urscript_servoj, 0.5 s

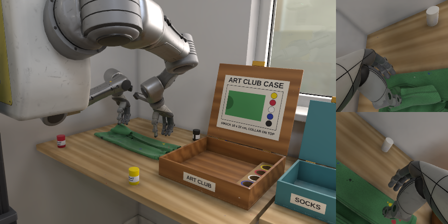R joints 83 1 -97 41 -111 51 -112, 679 163 55, -13 0 -99, 99 5 -13, 47, tips 13 19 134, 25 83 135, 7 83 135, -11 83 131. L joints 26 24 -5 86 14 -90 34, 660 397 65, -23 -12 -97, -87 -41 26, 49, tips 13 -18 135, 25 -84 136, 6 -84 135, -11 -84 132. Torso joints 791. Base. Camera -254 -667 471, 74 62 -25, 65 -76 2
servoj([1.4460, 0.0093, -1.7015, 0.7084, -1.9305, 0.8951, -1.9560]) # right
rq_move(139) # right
set_thumb([0.013, 0.019, 0.134]) # right
set_index([0.025, 0.083, 0.135]) # right
set_middle([0.007, 0.083, 0.135]) # right
set_ring([-0.011, 0.083, 0.131]) # right
servoj([0.4558, 0.4154, -0.0918, 1.4989, 0.2486, -1.5785, 0.6020]) # left
rq_move(134) # left
set_thumb([0.013, -0.018, 0.135]) # left
set_index([0.025, -0.084, 0.136]) # left
set_middle([0.006, -0.084, 0.135]) # left
set_ring([-0.011, -0.084, 0.132]) # left
set_torso([0.791])
set_base([0.000, 0.000, 0.0000])

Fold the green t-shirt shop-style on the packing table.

servoj([1.4555, -0.0005, -1.7306, 0.7374, -1.9814, 0.8821, -1.8721]) # right
set_ring([-0.011, 0.084, 0.131]) # right
servoj([0.4477, 0.4205, -0.0953, 1.5307, 0.2403, -1.5859, 0.5948]) # left
set_thumb([0.014, -0.018, 0.135]) # left
